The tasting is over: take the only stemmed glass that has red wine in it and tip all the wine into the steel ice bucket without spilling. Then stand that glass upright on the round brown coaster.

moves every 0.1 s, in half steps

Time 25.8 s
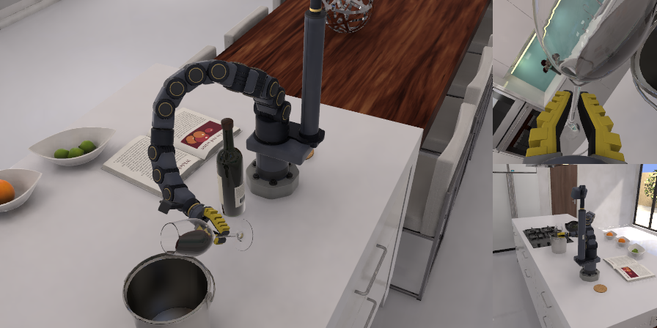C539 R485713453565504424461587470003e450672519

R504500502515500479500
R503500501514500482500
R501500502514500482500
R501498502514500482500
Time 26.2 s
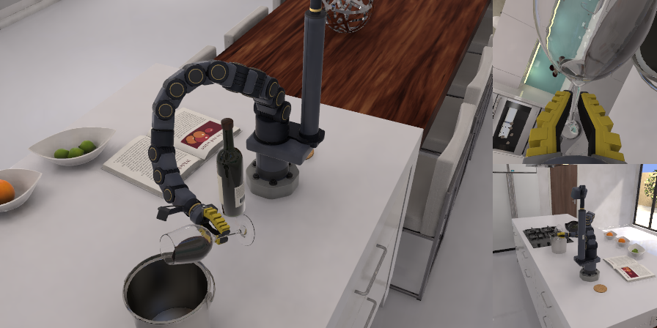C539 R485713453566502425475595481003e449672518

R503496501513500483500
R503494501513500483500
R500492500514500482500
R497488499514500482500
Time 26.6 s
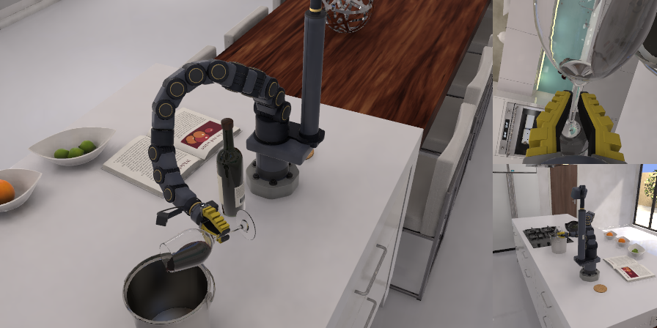C539 R486712453566501425489599492003e450672517

R496486498513500483500
R495482496512500481500
R495478496513500480500
R494476494514500482500
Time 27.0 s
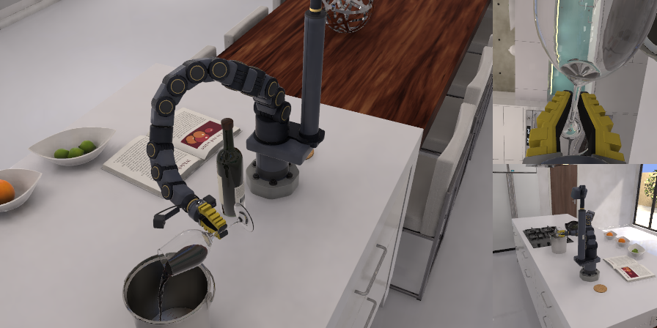C539 R485708453566499425504600502003e450669517

R494474494514500482500
R491472494516500480500
R487468491517500478500
R486466490519500474500
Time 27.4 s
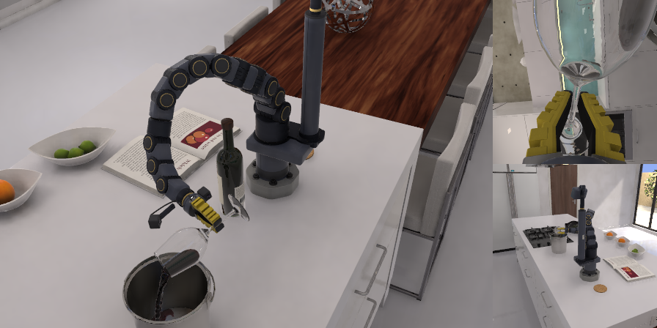C539 R482701451566498425520597515003e450664517

R485466488521500473500
R484466486519500474500
R484468486516500476500
R485474488514500482500
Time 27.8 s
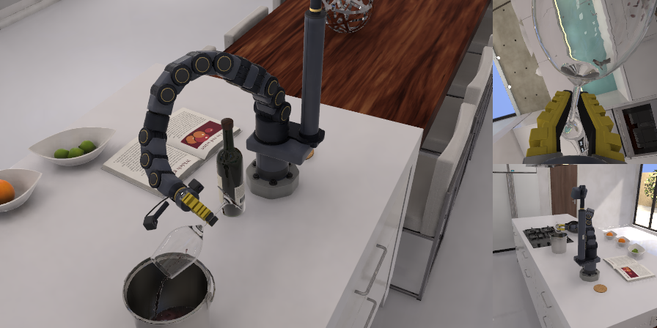C539 R479695448566496425536589527003e451660516

R487482491512500485500
R491490494
hold
R500500500500500500500
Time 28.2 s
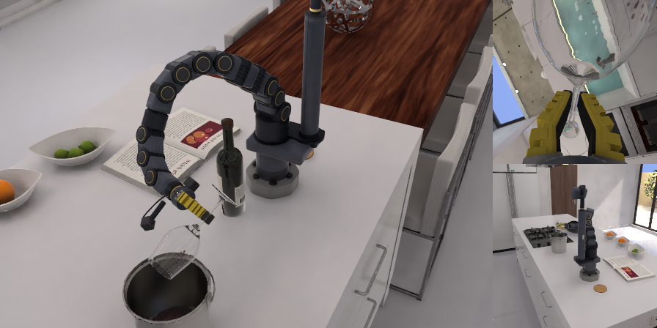C539 R477693447565496424542585532003e451659515

hold
hold
hold
hold
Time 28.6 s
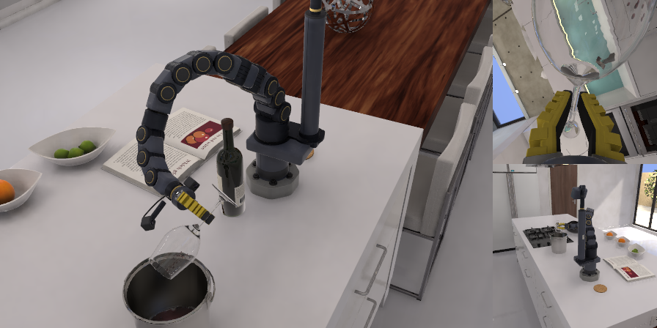C539 R478693447565496424542585532003e451659515

hold
hold
hold
hold
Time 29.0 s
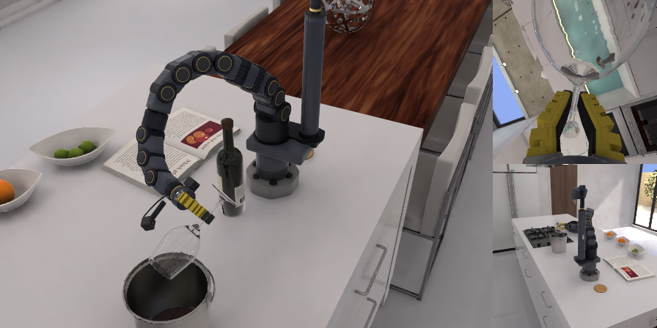C539 R478693447565496424542585532003e451659515

hold
hold
hold
hold
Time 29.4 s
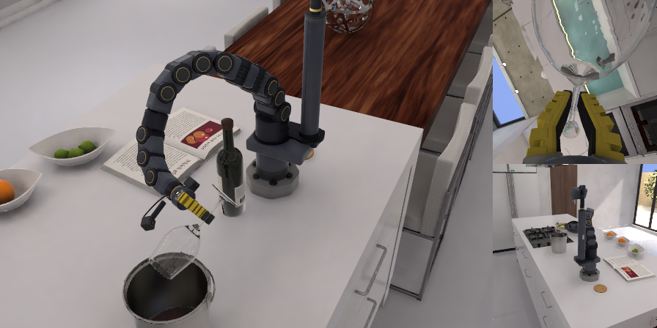C539 R478693447565496424542585532003e451659515

hold
hold
hold
hold
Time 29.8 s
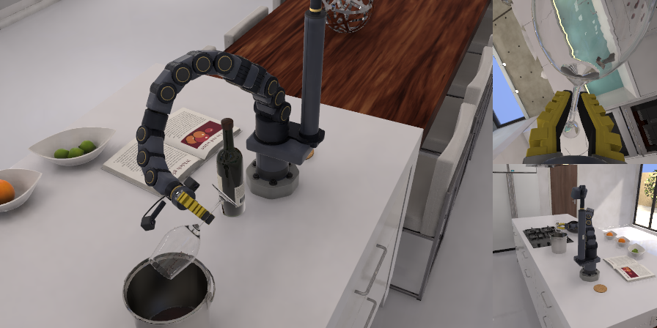C539 R478693447565496424542585532003e451659515

hold
hold
hold
hold
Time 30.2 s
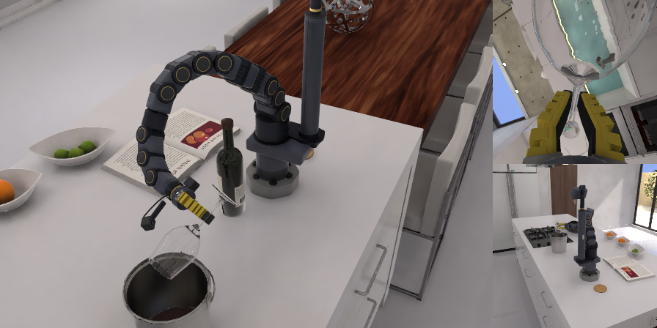C539 R478693447565496424542585532003e451659515

hold
hold
hold
hold
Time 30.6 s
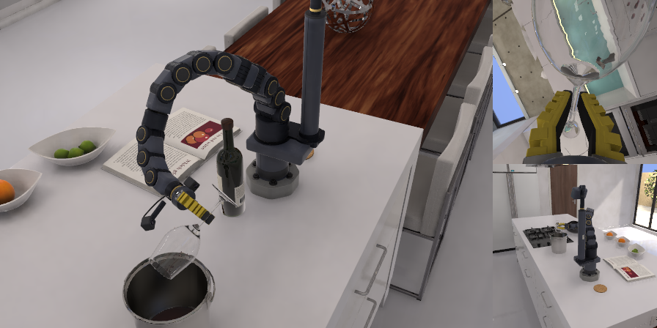C539 R478693447565496424542585532003e451659515

hold
hold
hold
hold
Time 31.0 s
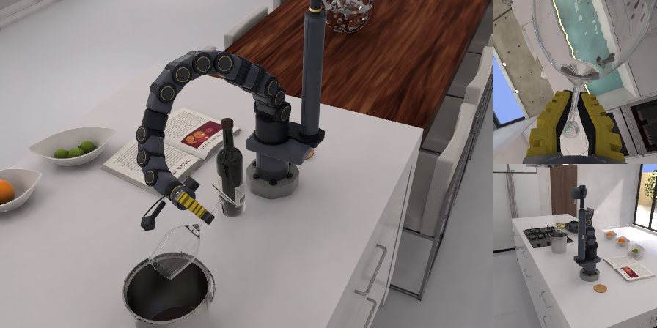C539 R478693447565496424542585532003e451659515

hold
hold
R508510505494500509500
R514524510486500518500
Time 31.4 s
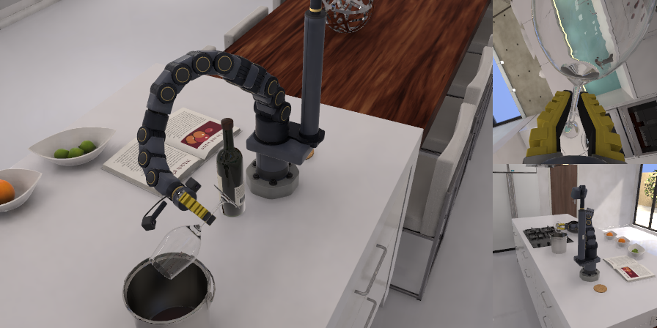C539 R478694448565497424540586531003e451659516

R520538516477500531500
R523548518471500540500
R523554518465500546500
R522556517463500550500
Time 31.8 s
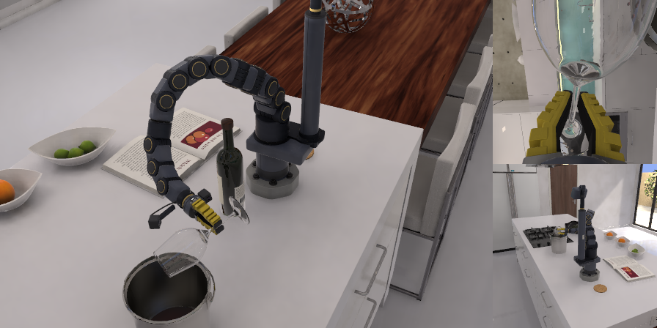C539 R483705452566499425509599507003e450665517

R517550513463500550500
R510538508463500550500
R502524503462500552500
R498512501462498552500
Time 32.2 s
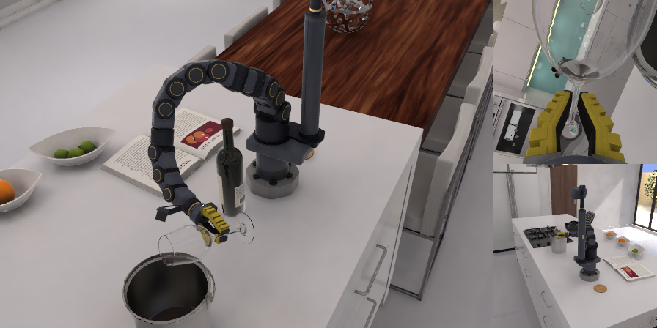C539 R485712453566502424476596482003e450672518

R496506498461498551500
R496502498461500551500
R494500499463502550500
R489498505463500550500
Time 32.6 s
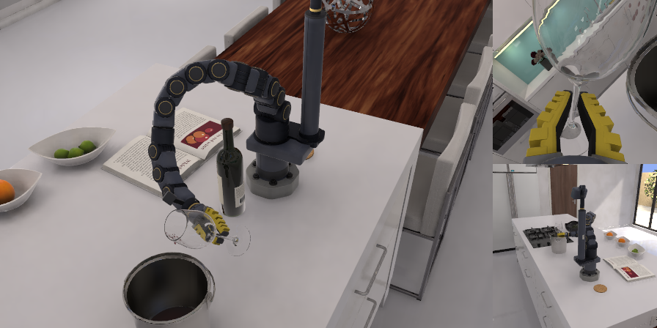C539 R484713453564505423441567455003e450672520

R471496521463500550500
R449494539463504550500
R429492564470506543500
R416494584476508534500
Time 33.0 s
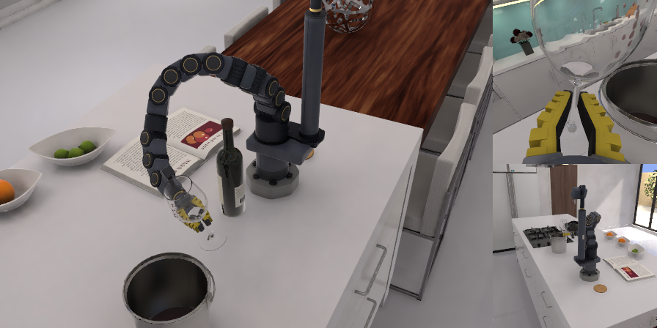C539 R472711463559507420422529445003e445672532

R416496600480512529500
R424500609484514524500
R437502613488516519500
R449506617491518515500
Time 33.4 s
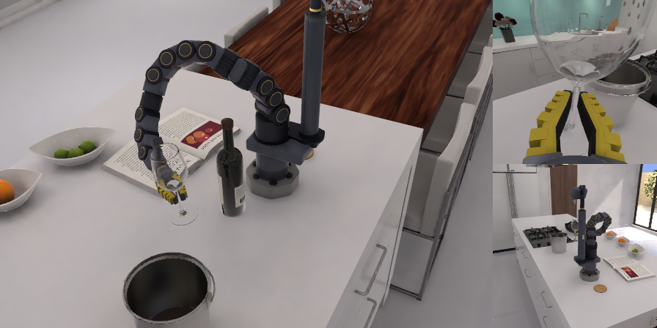C539 R456712487548507412412509453003e441672559

R460508624493520511500
R471512627496518509500e511500623
R483516627497518507500e517500617
R492520630498518504500
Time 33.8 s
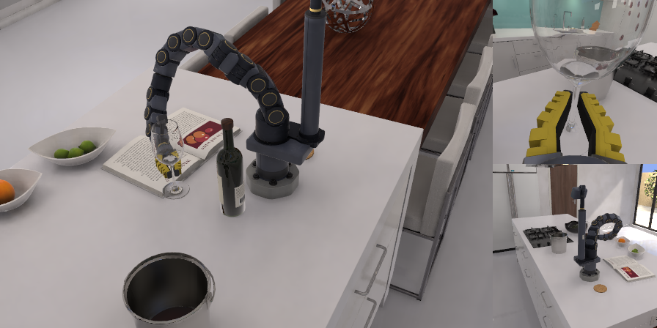C539 R451715515533507406406500467003e444674587

R504522630500516500500
R513524626501514497500
R522528625501512497500
R533530623500510500500
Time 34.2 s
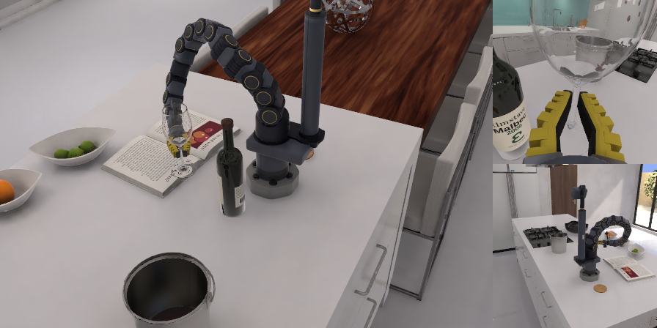C539 R455721542523507403403500477003e456677611

R541532621500506500500
R547536617
R556538611501496497500
R561540608501490497500
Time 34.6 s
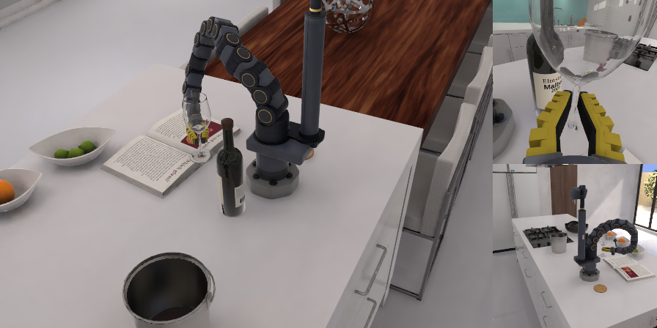C539 R464727564521507403402499479003e468681628

R566540605501482497500
R571540602501478497500
R576536599502472499500
R581534595502466499500
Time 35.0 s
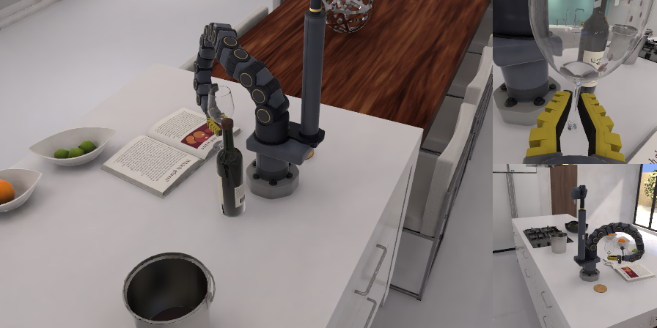C539 R481737589539507408408500461003e471686637

R589528588501464497500
R596522581499464498500
R607518572499466498500
R613512559501472497500
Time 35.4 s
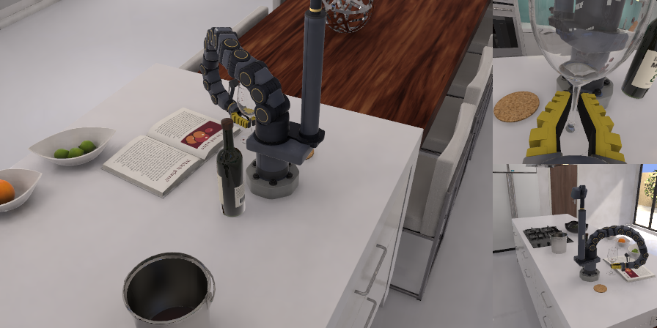C539 R503742606560507420420500440003e473691643

R618506541502478499500
R624500524500486500500
R615500503
R597504486501500497500
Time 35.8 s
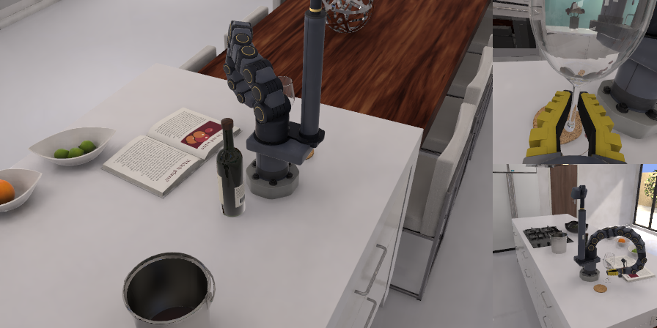C539 R529742609566507425425499434003e492691649

R578508477501506497500
R557512474501508497500
R536514478
R519512486500504500500
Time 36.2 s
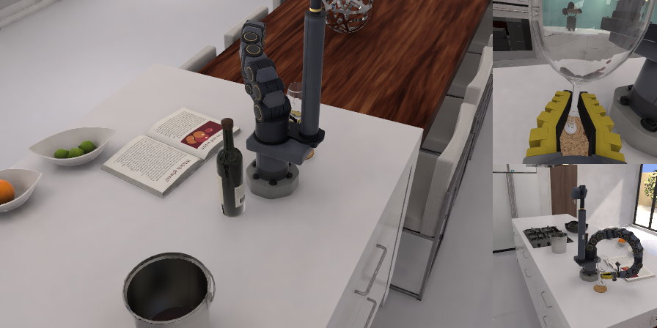C539 R539745604563507422422500437003e507694650

R507506493500502500500
hold
R500498500
hold
